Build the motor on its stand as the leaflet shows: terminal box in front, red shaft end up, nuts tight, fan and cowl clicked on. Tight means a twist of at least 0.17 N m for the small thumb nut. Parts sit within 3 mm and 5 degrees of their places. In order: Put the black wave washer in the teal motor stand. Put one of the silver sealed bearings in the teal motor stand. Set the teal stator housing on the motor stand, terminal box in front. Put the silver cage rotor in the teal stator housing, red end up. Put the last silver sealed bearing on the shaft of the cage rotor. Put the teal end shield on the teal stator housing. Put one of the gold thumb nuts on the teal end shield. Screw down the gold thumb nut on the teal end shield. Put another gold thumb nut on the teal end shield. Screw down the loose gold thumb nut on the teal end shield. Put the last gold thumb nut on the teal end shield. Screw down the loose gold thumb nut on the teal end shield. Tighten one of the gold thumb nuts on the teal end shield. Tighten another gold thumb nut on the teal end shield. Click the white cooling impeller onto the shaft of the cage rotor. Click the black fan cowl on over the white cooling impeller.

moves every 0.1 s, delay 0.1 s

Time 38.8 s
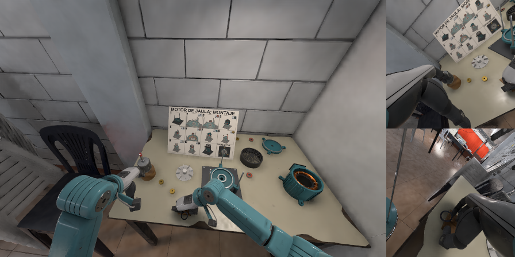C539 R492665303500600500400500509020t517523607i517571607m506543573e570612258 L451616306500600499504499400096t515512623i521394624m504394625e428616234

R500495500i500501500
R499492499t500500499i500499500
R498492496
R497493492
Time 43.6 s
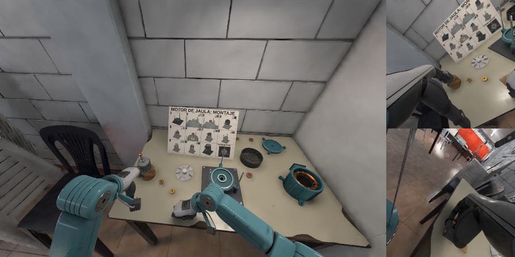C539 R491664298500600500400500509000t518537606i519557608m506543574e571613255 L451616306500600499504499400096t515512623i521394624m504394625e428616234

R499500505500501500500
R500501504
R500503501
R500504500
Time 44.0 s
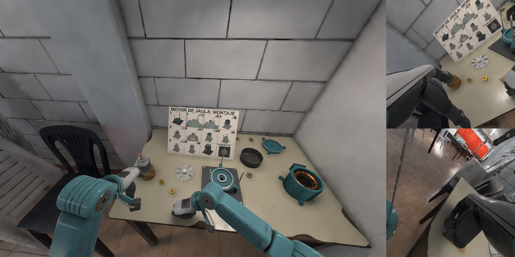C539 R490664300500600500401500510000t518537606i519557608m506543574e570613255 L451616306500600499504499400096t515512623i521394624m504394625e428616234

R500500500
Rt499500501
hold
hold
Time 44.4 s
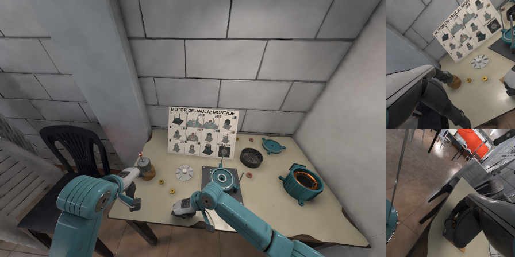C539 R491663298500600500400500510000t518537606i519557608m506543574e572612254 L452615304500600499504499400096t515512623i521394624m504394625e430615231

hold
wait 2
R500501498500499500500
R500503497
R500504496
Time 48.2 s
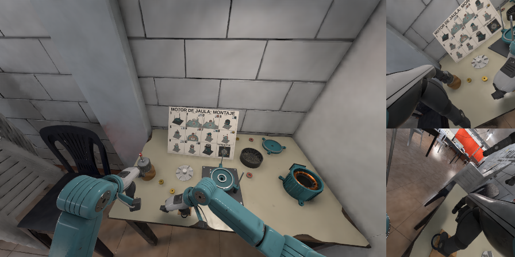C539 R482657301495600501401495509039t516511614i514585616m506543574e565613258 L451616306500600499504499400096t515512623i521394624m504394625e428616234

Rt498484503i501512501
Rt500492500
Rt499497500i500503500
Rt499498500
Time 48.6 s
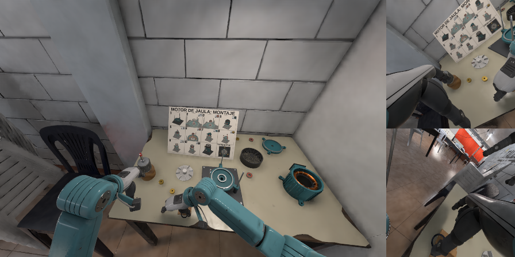C539 R482657301495600501401495509069t516490623i515604624m506543574e565613258 L451616306500600499504499400096t515512623i521394624m504394625e428616234

hold
hold
hold
Rt500504502i500493502
Rt500510502i500487502
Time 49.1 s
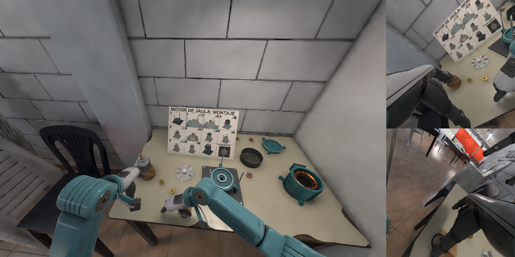C539 R482657301495600501401495509072t515488623i515605624m506543574e565613258 L451616306500600499504499400096t515512623i521394624m504394625e428616234

Rt500513501i500484501
Rt500512500i500488500
Rt500509500i500490500
Rt500511500i500488500
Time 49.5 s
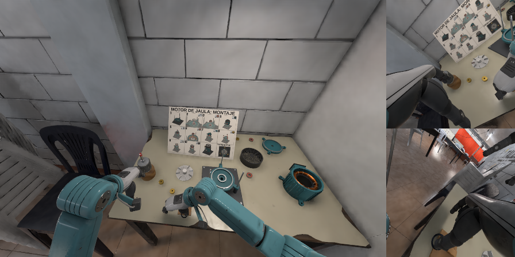C539 R482657301495600501401495509048t515502625i515587625m506543574e565613258 L451616306500600499504499400096t515512623i521394624m504394625e428616234

Rt500512500i500489500
Rt500510500i500496500
Rt500509500i500496500
Rt501505499i501490498m500500499
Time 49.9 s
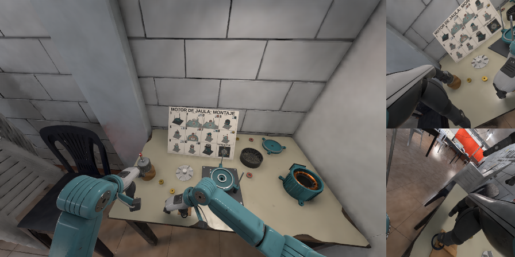C539 R482657301495600501401495509030t515515625i515577626m506543574e565613258 L451616306500600499504499400096t515512623i521394624m504394625e428616234

Rt500498500i500498500m500500501
Rt500501500i500501500m500500501
hold
hold
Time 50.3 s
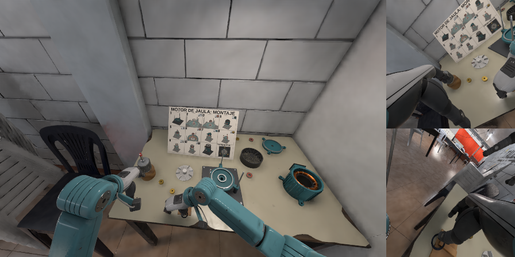C539 R482657301495600501401495509026t515517625i515574625m506543575e565613258 L451616306500600499504499400096t515512623i521394624m504394625e428616234

hold
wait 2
R500502500
R501503500
R501504500
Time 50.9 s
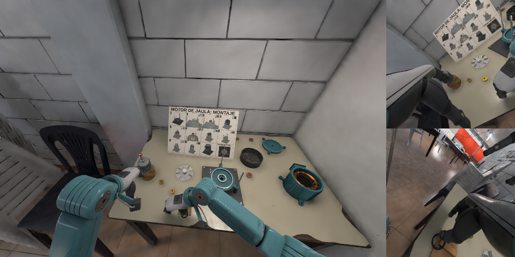C539 R482657301495600501401495509025t515519625i515574625m506543575e565613258 L451616306500600499504499400096t515512623i521394624m504394625e428616234

R502504500
hold
R501501500
hold
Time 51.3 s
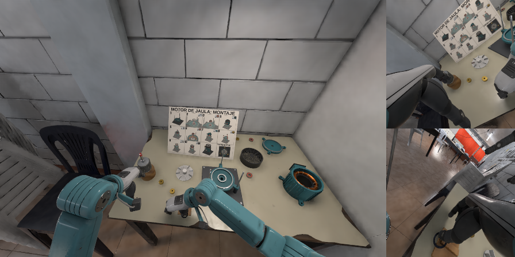C539 R483658301495600501401495509025t515519625i515574625m506543575e566613258 L451616306500600499504499400096t515512623i521394624m504394625e428616234

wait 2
R501502499
R503503499
R504503498
R503503499
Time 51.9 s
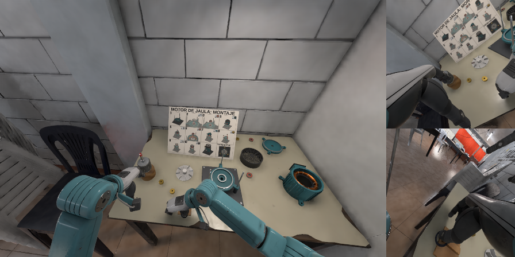C539 R484659300496600501401495509025t515519625i515574625m506543575e566613257 L451616306500600499504499400096t515512623i521394624m504394625e428616234

R501503499
R500503500
R500500500
hold
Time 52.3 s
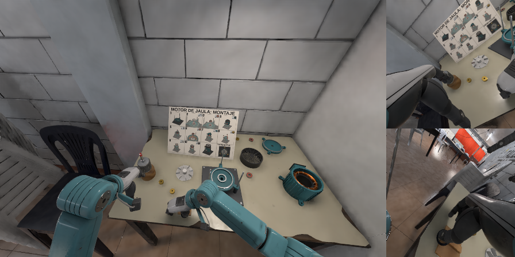C539 R484660300495600501401495509025t515519625i515574625m506543575e567613257 L451616306500600499504499400096t515512623i521394624m504394625e428616234

hold
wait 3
R500501500
R500503500
R500505500
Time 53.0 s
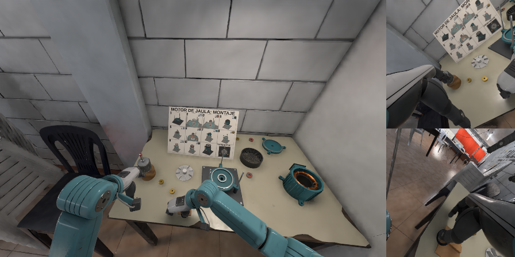C539 R484660300495600501401495509025t515519625i515574625m506543575e567613257 L451616306500600499504499400096t515512623i521394624m504394625e428616234

Rt500501500
R501503499
R500503497
R500502496
R500502495500500501500
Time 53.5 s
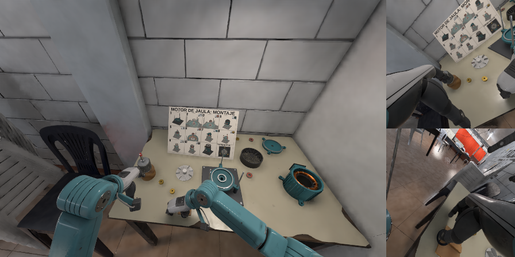C539 R484660300496600501401496509025t515519624i515574625m506543575e567613257 L451616306500600499504499400096t515512623i521394624m504394625e428616234

R500502494
R500502494
R500502494
R500502495t502500500
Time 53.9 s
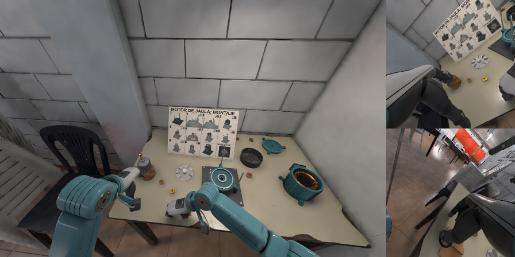C539 R484660298495600501401495509024t514520624i515574625m506543575e567613255 L451616306500600499504499400096t515512623i521394624m504394625e428616234

R500502495
hold
Rt500499500
R500501500
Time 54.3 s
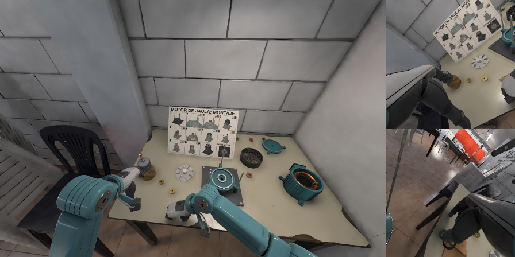C539 R484661296495600501401495509024t516520624i515574625m506543575e568614254 L451616306500600499504499400096t515512623i521394624m504394625e428616234

hold
R499501500
Rt499500500
R500501500
hold
R500500500
R500496500t499501500
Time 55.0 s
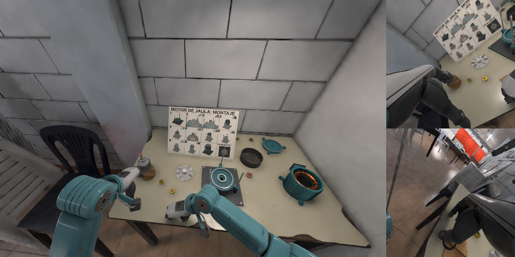C539 R484661296495600501401495509025t515519624i515574625m506543575e567614254 L451616306500600499504499400096t515512623i521394624m504394625e428616234

R500491501
R503489504t500506500i500494500
R506490509500500499500t500511500i500489500
R509494514500500498500t500506499i500495499m500500499
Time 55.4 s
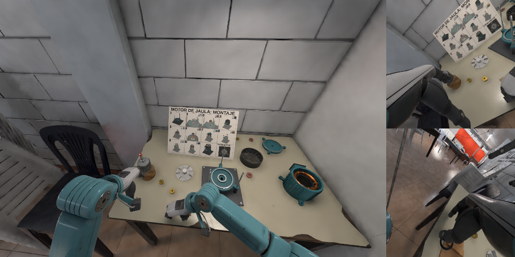C539 R484658297495600501401495509023t515521624i515573625m506543575e568613255 L451616306500600499504499400096t515512623i521394624m504394625e428616234

R510497516500500498500t502517495i502484495m500500497
R511500517500500498500t500502500i500497500m500501500
R511501517500500498500t501506499i501494499m500500499
R509503514t501515495i502485495m500500498
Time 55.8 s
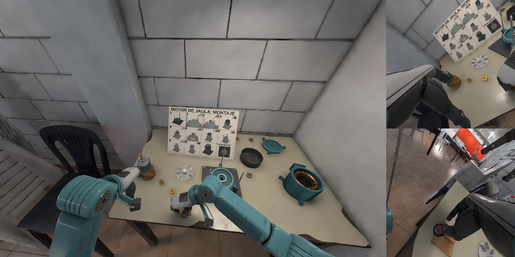C539 R488656303498600501400498509002t516535622i516559623m506543573e569612259 L451616306500600499504499400096t515512623i521394624m504394625e428616234

R507506510500500499500t499497501i499502501m500500501
R504508506500500499500t500506499i500494499m500500499
R502509503t499490503i498510503m500500502
R500506500i499507502
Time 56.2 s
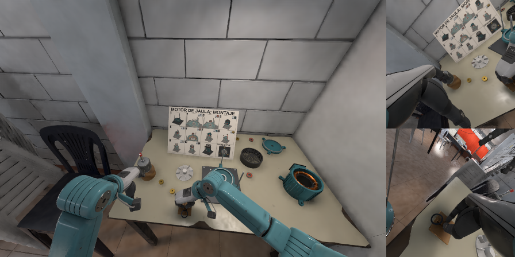C539 R491659308500600501400500509000t515537622i516556623m506544573e570611262 L451616306500600499504499400096t515512623i521394624m504394625e428616234

Rt499491502i498510503
hold
Rt500499501
hold
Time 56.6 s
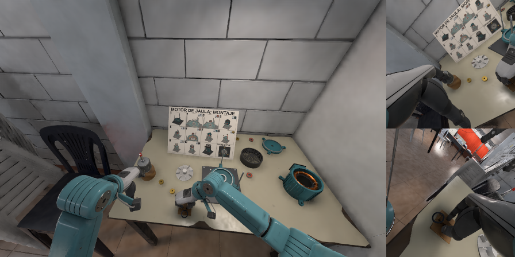C539 R492660308500600501400500509009t515530624i515563625m506544574e570611262 L451616306500600499504499400096t515512623i521394624m504394625e428616234

Ri500501500
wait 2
R500500498t501501499
R499500495
R499500493
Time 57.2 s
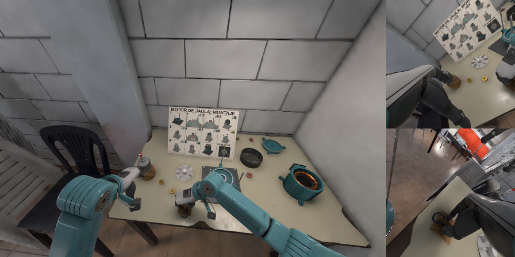C539 R491660307500600501400500509008t515531624i515564625m506544574e570611261 L451616306500600499504499400096t515512623i521394624m504394625e428616234

R499500492i500499500
R500500492
R500499493
R500500494
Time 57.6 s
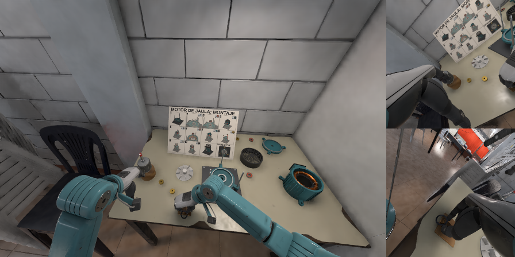C539 R491660304500600501400500509007t516531624i515563625m506544574e571611259 L451616306500600499504499400096t515512623i521394624m504394625e428616234

R499500495i500501500
hold
Rt500499501
hold
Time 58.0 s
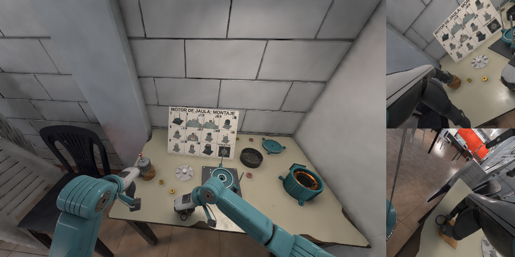C539 R491660302500600501400500509008t515530625i515563625m506544574e571612258 L451616306500600499504499400096t515512623i521394624m504394625e428616234

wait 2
R500500499
R500500498
R500500497
R500500497
hold
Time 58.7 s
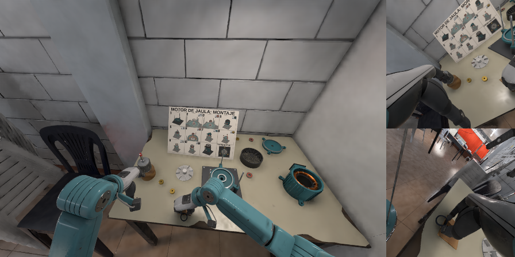C539 R491660302500600501400500509009t515530625i515563625m506544574e571612258 L451616306500600499504499400096t515512623i521394624m504394625e428616234

hold
R500496500
R500493500
R500492498
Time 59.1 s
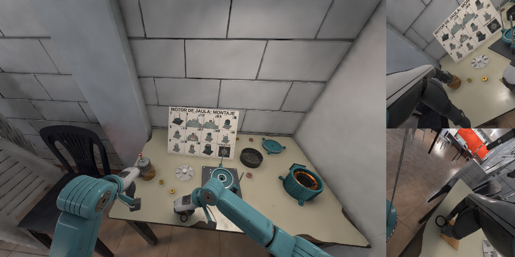C539 R491659301500600501400500509009t515530625i515563625m506544574e571612257 L451616306500600499504499400096t515512623i521394624m504394625e428616234

R499493494
R499496493
R499499494
hold
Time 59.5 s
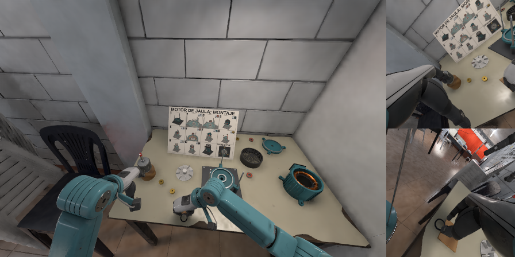C539 R491656299500600501400500509009t515530625i515563625m506544574e572612257 L451616306500600499504499400096t515512623i521394624m504394625e428616234

hold
hold
Rt500499500i500502501
Rt500490501i499512502
Rt500476502i499527502
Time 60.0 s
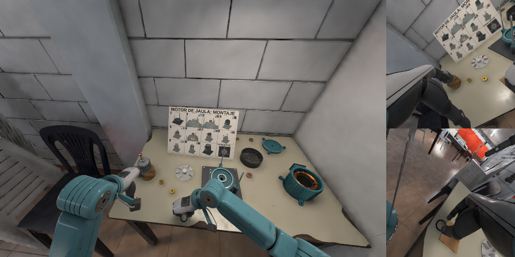C539 R491656298500600501400500509010t515529625i515565626m506544574e572612256 L451616306500600499504499400096t515512623i521394624m504394625e428616234

Rt500466500i500535498
Rt500468497i501529496
hold
hold
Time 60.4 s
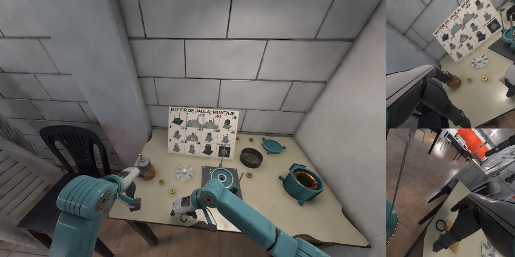C539 R491656298500600501400500509063t515493625i515600626m506544574e572612256 L451616306500600499504499400096t515512623i521394624m504394625e428616234

hold
hold
Rt500505501i500493501
Rt500511501i500487501
Rt500513501
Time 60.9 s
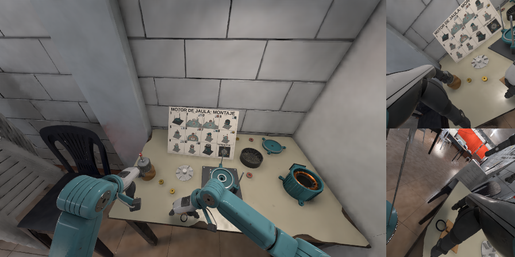C539 R491656298500600501400500509068t515489623i516602625m506544574e572612256 L451616306500600499504499400096t515512623i521394624m504394625e428616234

Rt500511498i500494498
Rt500510493i500493490
Rt500512484i500488482
Rt500511485i500490484
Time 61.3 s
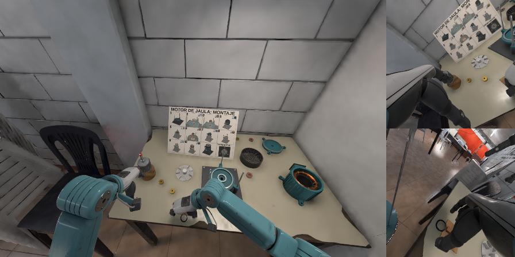C539 R491656298500600501400500509045t515505622i516587623m506544574e572612256 L451616306500600499504499400096t515512623i521394624m504394625e428616234

Rt500508491i500498496
Rt500506497i500496499m500500499
Rt500500498i500499498m500500501
Rt500501500i500499499m500500501
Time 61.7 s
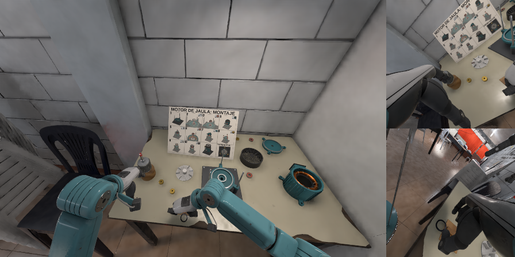C539 R491656298500600501400500509028t516517608i516578611m506544574e572612256 L451616306500600499504499400096t515512623i521394624m504394625e428616234

Rt501510497i502490496m500500498
Rt500501499i500499499m500500499
Rm500500501
R500501500m500500501
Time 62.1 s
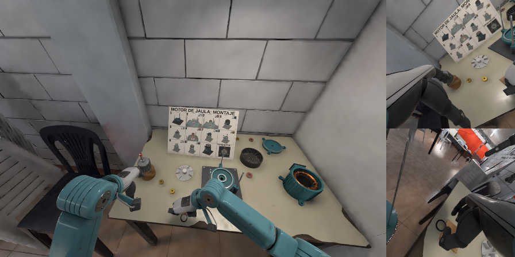C539 R491656298500600501400500509019t516523606i517570607m506544573e572612256 L451616306500600499504499400096t515512623i521394624m504394625e428616234

R500505500
R500508500
R500510500
R500510500
